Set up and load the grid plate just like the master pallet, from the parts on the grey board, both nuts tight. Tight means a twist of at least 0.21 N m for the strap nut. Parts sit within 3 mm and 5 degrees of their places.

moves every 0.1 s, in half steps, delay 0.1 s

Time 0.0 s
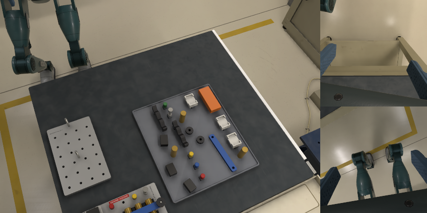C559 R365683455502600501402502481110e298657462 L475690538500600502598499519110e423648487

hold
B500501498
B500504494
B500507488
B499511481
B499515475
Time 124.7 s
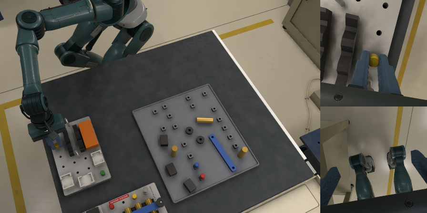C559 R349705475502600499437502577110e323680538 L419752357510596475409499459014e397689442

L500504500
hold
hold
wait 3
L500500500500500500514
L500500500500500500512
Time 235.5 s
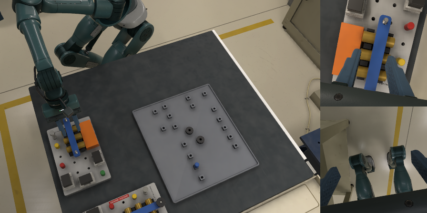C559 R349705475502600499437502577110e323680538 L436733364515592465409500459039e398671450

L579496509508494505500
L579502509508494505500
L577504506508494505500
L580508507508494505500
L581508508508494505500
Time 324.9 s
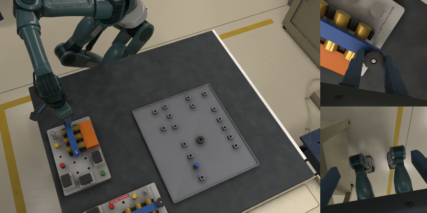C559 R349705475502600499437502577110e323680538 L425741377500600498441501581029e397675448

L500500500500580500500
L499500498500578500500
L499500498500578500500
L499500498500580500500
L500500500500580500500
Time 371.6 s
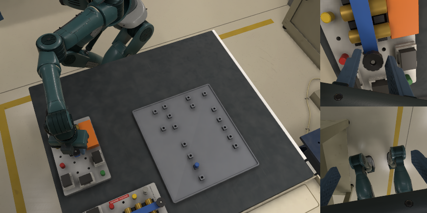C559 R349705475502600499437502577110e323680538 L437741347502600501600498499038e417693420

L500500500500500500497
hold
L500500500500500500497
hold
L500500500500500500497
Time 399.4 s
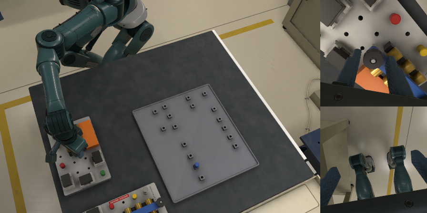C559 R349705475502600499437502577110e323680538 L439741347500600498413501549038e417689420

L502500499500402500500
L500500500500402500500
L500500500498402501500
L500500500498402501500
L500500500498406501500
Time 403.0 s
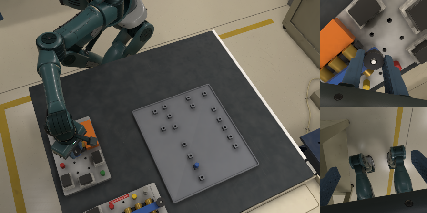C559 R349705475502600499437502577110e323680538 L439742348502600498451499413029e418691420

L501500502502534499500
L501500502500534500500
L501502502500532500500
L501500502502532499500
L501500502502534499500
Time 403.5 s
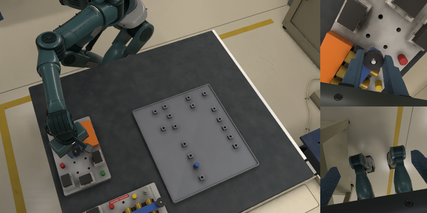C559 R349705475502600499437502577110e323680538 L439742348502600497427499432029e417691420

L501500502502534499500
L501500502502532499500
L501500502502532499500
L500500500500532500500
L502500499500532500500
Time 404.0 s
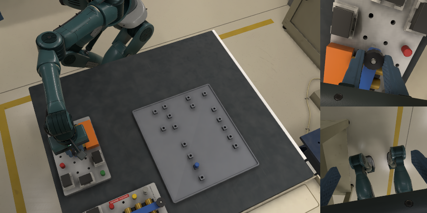C559 R349705475502600499437502577110e323680538 L439742348501600498410500457028e418691420

L502500499500532500500
L502500499500532500500
L500500500500534500500
L500500500502534499500
L501500502502532499500
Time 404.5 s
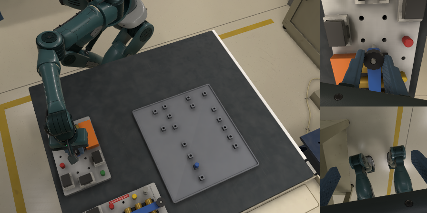C559 R349705475502600499437502577110e323680538 L439742347501600498401500487028e418690420

L500500500500532500500
L500500500500532500500
L500500500500524500500
L500500500500514500500
L500500500500512500500
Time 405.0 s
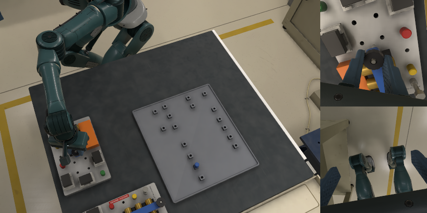C559 R349705475502600499437502577110e323680538 L439742347500600498401500512028e418690420

L500500500500512500500
L500500500500512500500
L500500500500512500500
L500500500500510500500
L500500500500510500500
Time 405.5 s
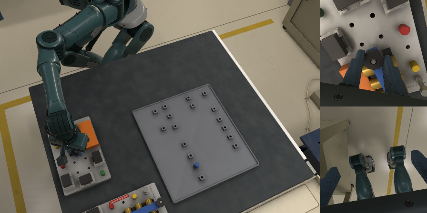C559 R349705475502600499437502577110e323680538 L439742347500600498403500523028e418690420

L500500500500512500500
L500500500500512500500
L500500500500512500500
L500500500502512499500
L500500500502512499500
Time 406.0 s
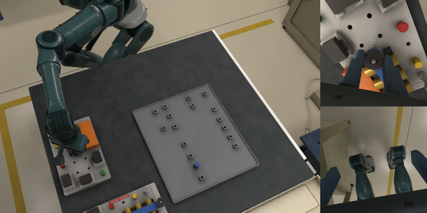C559 R349705475502600499437502577110e323680538 L439742347500600498405500532028e418690420

L500500500500512500500
L500500500500512500500
L500500500500512500500
L500500500500512500500
L500500500500510500500
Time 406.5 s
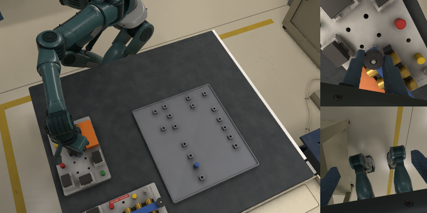C559 R349705475502600499437502577110e323680538 L439742347500600499409500542028e418689420

L500500500500510500500
L500500500500512500500
L500500500500512500500
L500500500500512500500
L502500499500512500500
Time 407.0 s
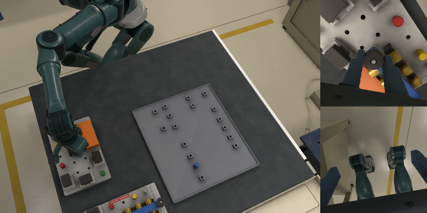C559 R349705475502600499437502577110e323680538 L439742346500600499414500550028e418689420

L502500499500512500500
L502500499500512500500
L500500500500512500500
L500500500500512500500
L500500500500512500500
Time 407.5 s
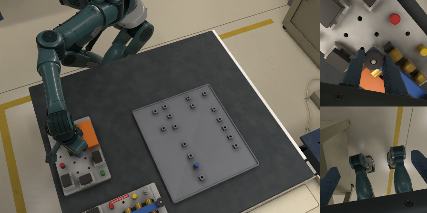C559 R349705475502600499437502577110e323680538 L439742346499600499419500559028e418689420

L500500500500512500500
L500500500500512500500
L500500500500512500500
L500500500500512500500
L500500500500512500500
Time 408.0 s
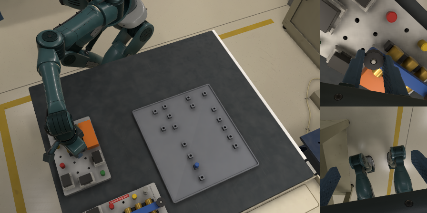C559 R349705475502600499437502577110e323680538 L439742346499600499426500567028e418689420

L500500500500512500500
L501500502500512500500
L501500502500512500500
L500500500502510499500
L500500500502510499500
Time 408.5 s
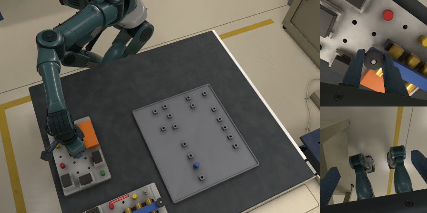C559 R349705475502600499437502577110e323680538 L439742346499600499433500574028e418689420

L500500500500512500500
L500500500500512500500
L500500500500512500500
L500500500500512500500
L500500500500512500500
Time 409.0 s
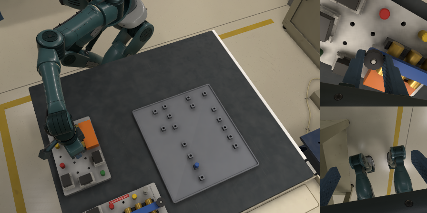C559 R349705475502600499437502577110e323680538 L439742346499600499440500580028e418689420

L500500500500512500500
L500500500500512500500
L500500500500512500500
L500500500500512500500
L500500500500512500500
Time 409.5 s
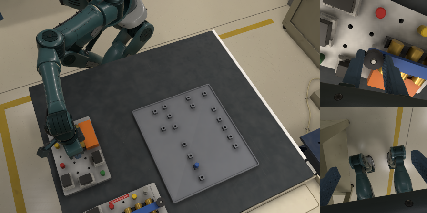C559 R349705475502600499437502577110e323680538 L439742346499600499449500586028e418689420

L500500500500512500500
L500500500500512500500
L500500500500512500500
L500500500500500500500
hold
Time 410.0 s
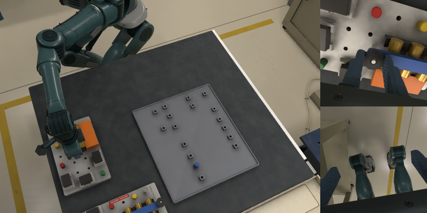C559 R349705475502600499437502577110e323680538 L439742346499600499457500590028e418688420

hold
hold
hold
L500500500500498500490
hold
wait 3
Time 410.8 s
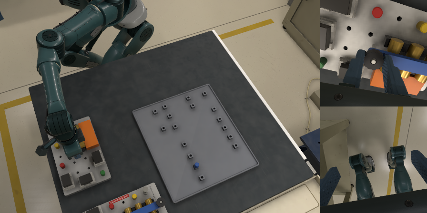C559 R349705475502600499437502577110e323680538 L439742346499600499455500589028e418688420

L500500500500506500500
L500500500500514500500
L500500500500518500500
L500500500500516500500
L500500500500512500500
L500500500500510500500
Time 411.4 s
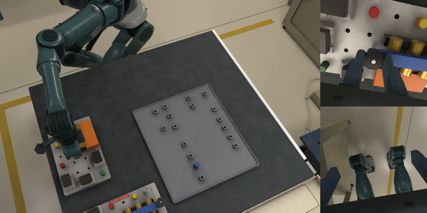C559 R349705475502600499437502577110e323680538 L438742346499600499464500593028e418688420

L500500500500508500500
L500500500500506500500
L500500500500506500500
L500500500500508500500
L500500500500508500500
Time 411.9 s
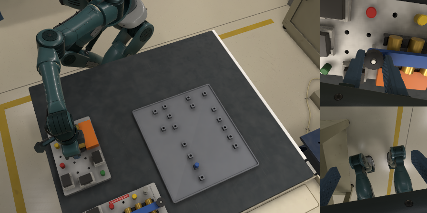C559 R349705475502600499437502577110e323680538 L438742346499600499470500595028e418688420

L500500500500506500500
L500500500500506500500
L500500500500508500500
L500500500500508500500
L500500500502508499500
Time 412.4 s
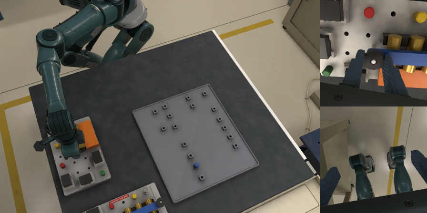C559 R349705475502600499437502577110e323680538 L438742346499600499475500597028e418688420

L500500500502512499500
L500500500500516500500
L500500500500516500500
L500500500500516500500
L500500500500518500500
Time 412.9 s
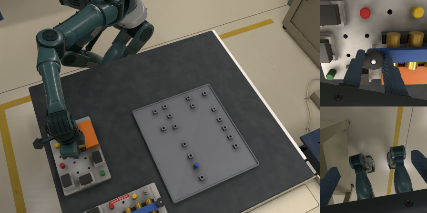C559 R349705475502600499437502577110e323680538 L438742346499600500485500599028e418688420

L500500500500518500500
L500500500500518500500
L500500500500518500500
L500500500500518500500
L500500500500518500500
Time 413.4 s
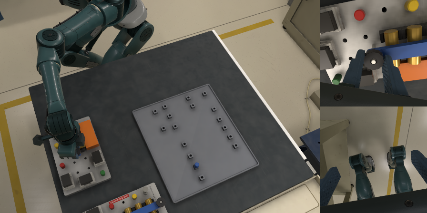C559 R349705475502600499437502577110e323680538 L438742346499600500500500600028e418687420

L500500500500518500500
L500500500500518500500
L500500500500518500500
L500500500500496500500
hold
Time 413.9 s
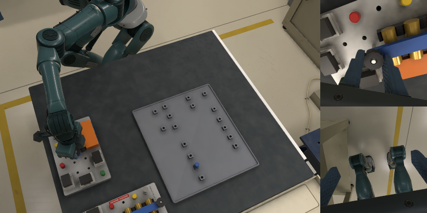C559 R349705475502600499437502577110e323680538 L438742346499600500514500599028e418687420

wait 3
L500500500500500500500
L500500500500502500500
hold
L498500501500504500500
hold
hold
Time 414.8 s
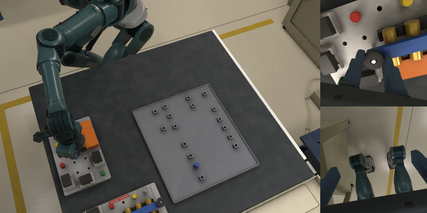C559 R349705475502600499437502577110e323680538 L438742346499600500511500599028e418687420

hold
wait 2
L500502500500504500500
hold
L500502500500504500500
L500500500500506500500
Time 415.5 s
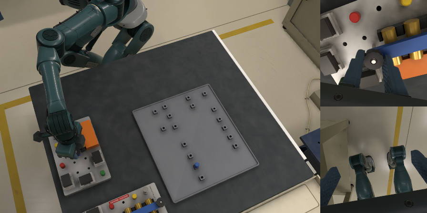C559 R349705475502600499437502577110e323680538 L438742346499600500513500599028e418687420

hold
hold
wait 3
L500500500500504500514
L500500500500504500512
hold
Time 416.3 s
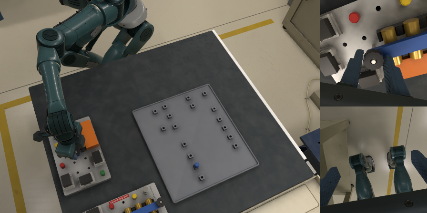C559 R349705475502600499437502577110e323680538 L438742346499600500514500599036e418687420

hold
hold
hold
L500496500500492500500
L498488501500482500500
L498480501500472500500
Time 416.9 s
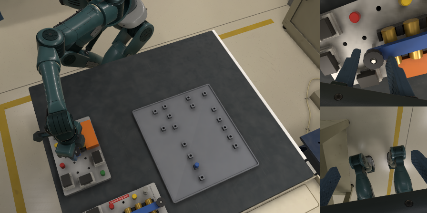C559 R349705475502600499437502577110e323680538 L438741346499600500511500599040e418687420

L498476501500466500500
L499480503500464500500
L497484507500462500500
L496490509500462500500
L498496508500462500500
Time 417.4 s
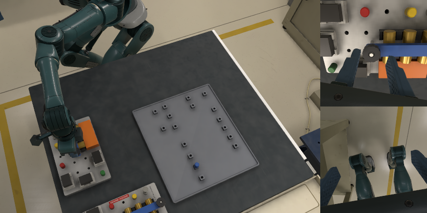C559 R349705475502600499437502577110e323680538 L438736347499600500478500598040e418685421

L496500509500462500500
L495500510500462500500
L495498510498462501500
L495498510498462501500
L496498512500462500500
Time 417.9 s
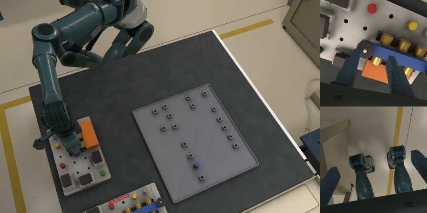C559 R349705475502600499437502577110e323680538 L437735350499600498444501583040e415685423

L497500511500462500500
L497500511500462500500
L495500510500462500500
L495500510501462502500
L495500510501464502500
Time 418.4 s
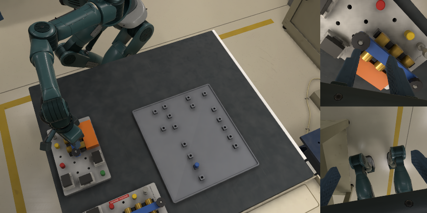C559 R349705475502600499437502577110e323680538 L436735353499600498418501558040e412685425

L495498510500464500500
L495498510500462500500
L497498511500462500500
L497500511500462500500
L495500510500462500500
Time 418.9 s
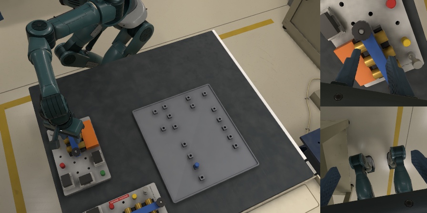C559 R349705475502600499437502577110e323680538 L435735356499600498403500525040e409686428

L495500510500462500500
L495500510500462500500
L494500513500462500500
L496500512500464500500
L495500510500464500500
